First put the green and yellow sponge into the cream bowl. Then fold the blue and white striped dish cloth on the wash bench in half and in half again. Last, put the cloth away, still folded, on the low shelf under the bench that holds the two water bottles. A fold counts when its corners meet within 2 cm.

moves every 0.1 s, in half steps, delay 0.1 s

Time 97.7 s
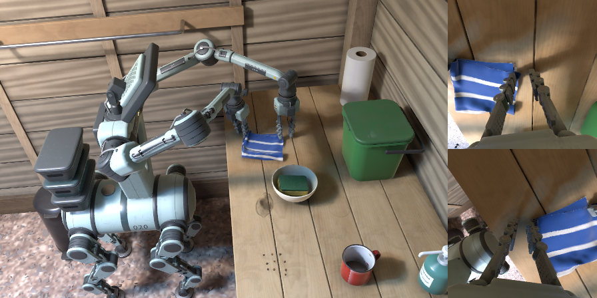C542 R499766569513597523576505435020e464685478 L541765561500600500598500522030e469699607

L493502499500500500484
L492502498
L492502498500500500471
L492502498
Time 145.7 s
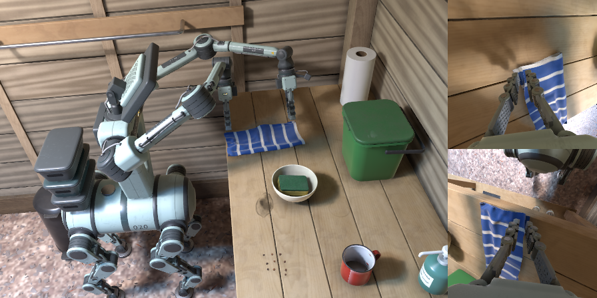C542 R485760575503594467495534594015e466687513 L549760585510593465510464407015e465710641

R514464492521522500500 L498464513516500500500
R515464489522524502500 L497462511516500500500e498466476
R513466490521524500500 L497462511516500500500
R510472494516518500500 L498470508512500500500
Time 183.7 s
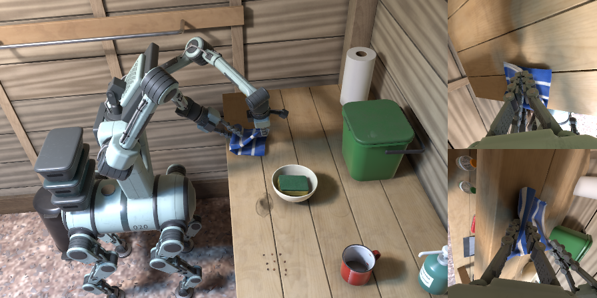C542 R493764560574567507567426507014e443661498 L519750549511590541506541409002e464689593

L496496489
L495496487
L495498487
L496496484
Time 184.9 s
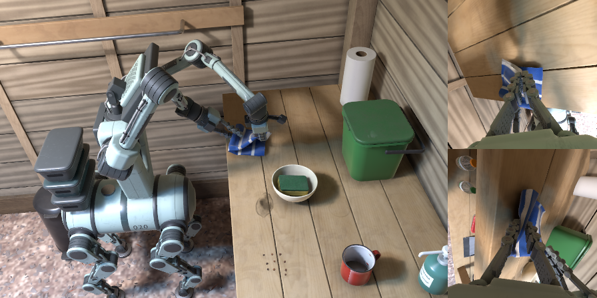C542 R493764560574567507567426507014e443661498 L517752542512590541503541409002e463689589

L500522488500506500500
L500522488498506501500
L501520490498506501500
L501520490500506500500
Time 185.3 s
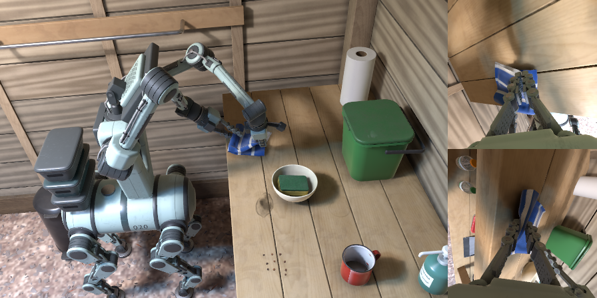C542 R493764560574567507567426507014e443661498 L517757540514591540499540409002e464691587

L501520490500506500500
L500518491500504500500
L501516493
L502514495
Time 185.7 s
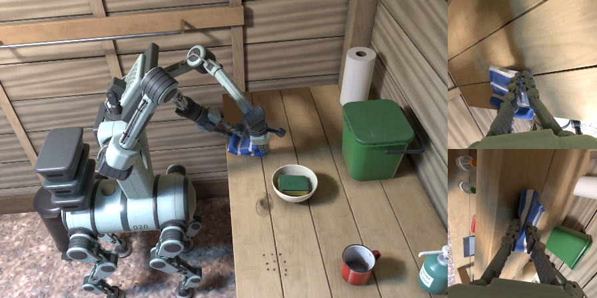C542 R493764560574567507567426507014e443661498 L518761538515591540496541409002e465693586

L501510497
hold
hold
hold
R500502500500506500500
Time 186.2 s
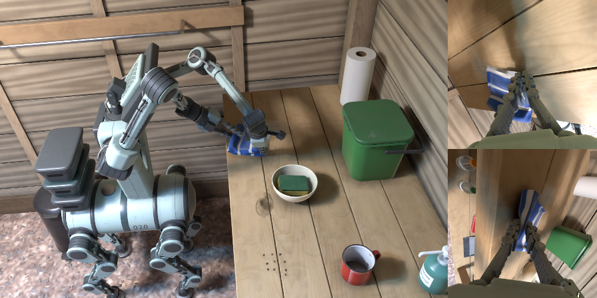C542 R493764560574567507567426507014e443661498 L518763537515591539496540409002e465694585

R500502500500512500500
R499502503500520500500
R500502500500526500500
R500502500500526500500
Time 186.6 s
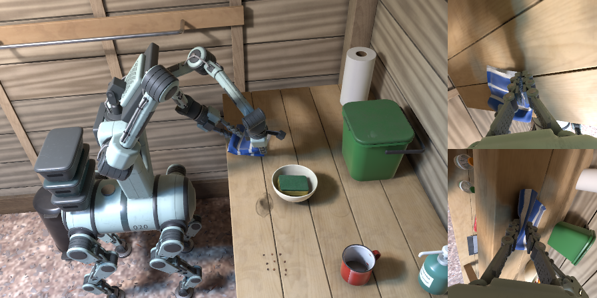C542 R493764561574567498567426499014e443661504 L518762537515591539496540409002e465694585

R498502501500524500486
R498500501500516500500
R500500500500508500500
R500502500
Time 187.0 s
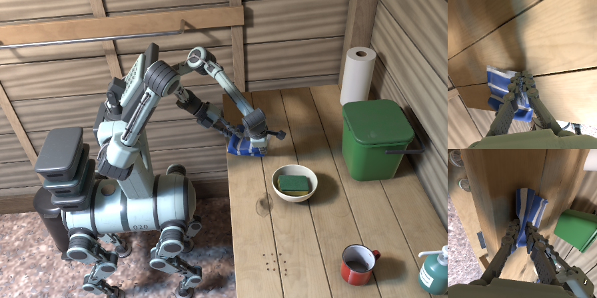C542 R493764561573567488566426489014e443662509 L518763537515591539496540409002e465694585

R498502501
hold
R497500499
hold
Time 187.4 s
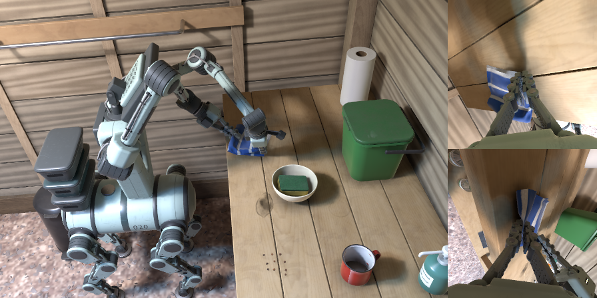C542 R492765561573567487566426488003e443662510 L518763537515591539496540409002e465694586

hold
hold
L500498500500500500524
hold
hold
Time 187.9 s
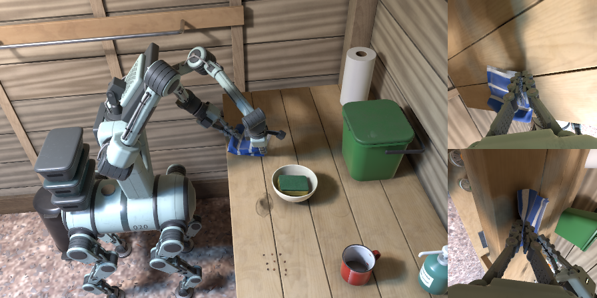C542 R492765561573567487566426488003e443662510 L518762537515591539496540409002e465694586

hold
hold
hold
hold
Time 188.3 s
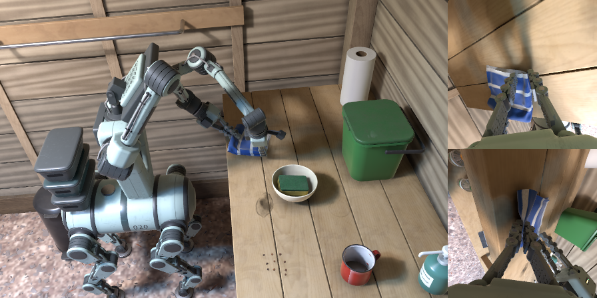C542 R492765561573567487566426488003e443662510 L518762537515591539496540409026e465694586

hold
L499498498
L500496496
L501486493
L499470489496496497500
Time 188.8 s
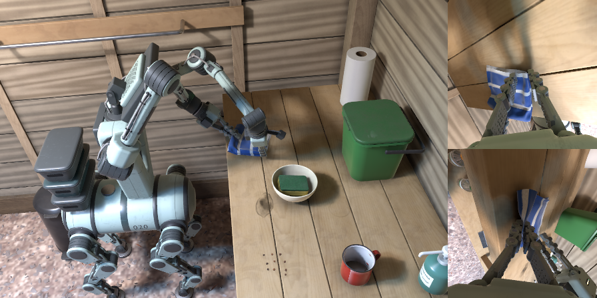C542 R492765561573567487566426488003e443662510 L518761537515591539496540409027e465694585

L501456493494490497500
L507452505492486498500
L518456529489484497500
L532464560486482496500e497478557
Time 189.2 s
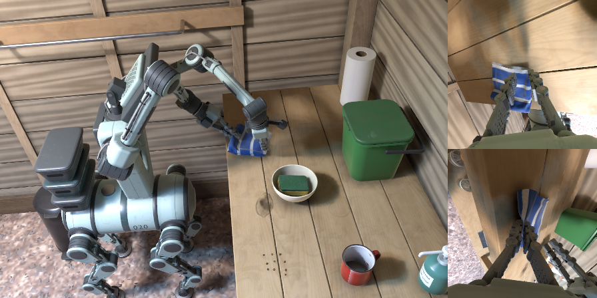C542 R492765561573567487566426488003e443662510 L520751538514593535506534406027e464690588

L540472579485480494500
L542474582485478494500
L543474584485478494500
L543474586485478494500
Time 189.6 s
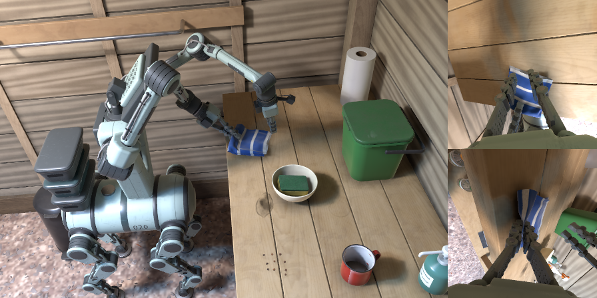C542 R492765561573567487566426488003e443662510 L528745554513595527521524405027e464688599

L541478585485478494500
L539480586487478493500
L538482589487480493500e490498556
L537484590487480493500
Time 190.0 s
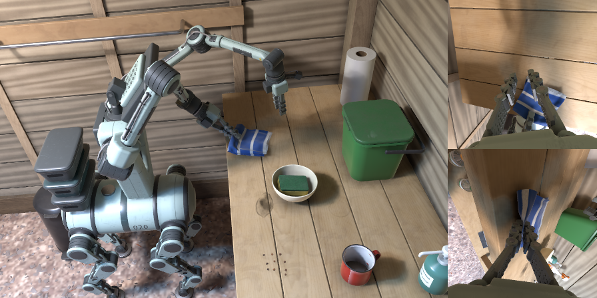C542 R492765561573567487566426488003e443662510 L537740573513597518538512408027e463688614

L537484590488480495500
L537488590488480495500
L534490589488482495500
L533490592487482493500
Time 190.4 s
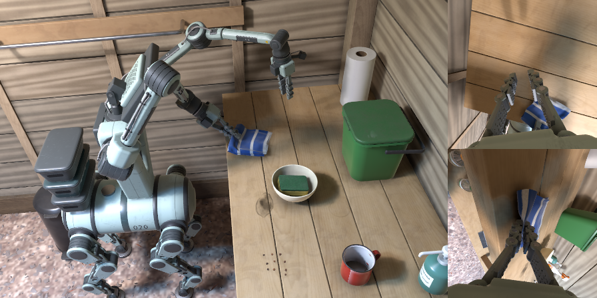C542 R492765561573567487566426488003e443662510 L545737594515598510552501414027e462690625

L533490592487480493500
L532492590488480495500
L529494576491484496500
L520496553494490497500
